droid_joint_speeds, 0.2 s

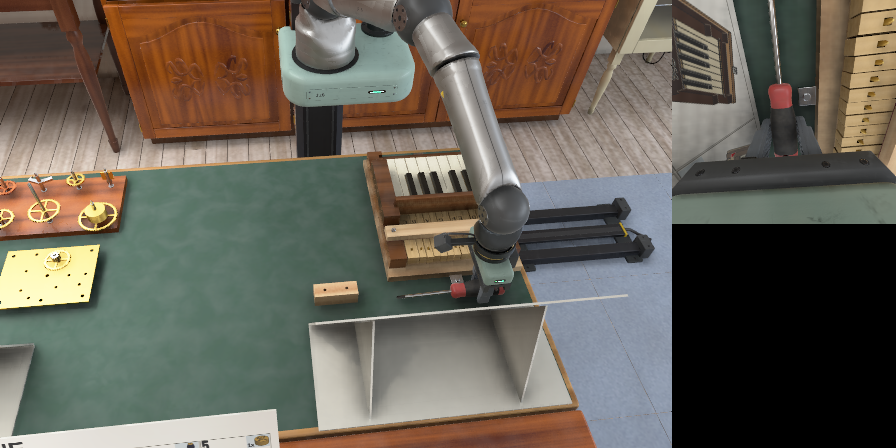R joints -22 65 -10 55 15 60 101, 699 220 21, 0 6 -100, -100 2 1, 32. Torso joints 495. Base. Camera 1243 -138 891, -64 10 -76, 12 99 2

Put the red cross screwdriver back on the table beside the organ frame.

[0.00, 0.06, 0.00, -0.02, 0.01, -0.03, 0.00, 1.00, 0.000, 0.000, 0.000, 0.00]
